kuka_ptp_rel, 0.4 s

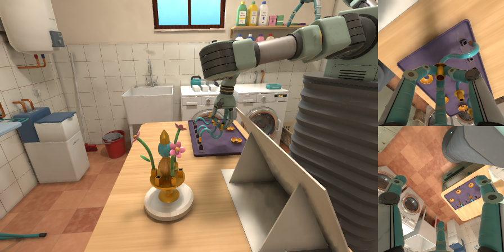R joints 130 30 -81 100 -104 141 115, 362 -125 570, 0 0 -100, 0 100 0, 142, tips 0 -82 147, 71 41 147, -71 41 147. L joints 63 74 -82 126 -141 99 89, 358 378 129, 3 7 -100, 42 91 8, 13, tips 0 14 145, 13 -9 146, -12 -8 145. Torso joints 505. Base. Camera -266 885 452, 82 -44 -38, -48 -88 -2

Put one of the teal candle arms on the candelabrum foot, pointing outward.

R: PTP_REL {A1 0.01, A2 -0.03, A3 0.04, A4 0.03, A5 0.02, A6 0.00, A7 0.07}
L: PTP_REL {A1 1.69, A2 3.15, A3 1.16, A4 1.19, A5 2.66, A6 1.11, A7 -3.17}
L: GRIP(15.8)
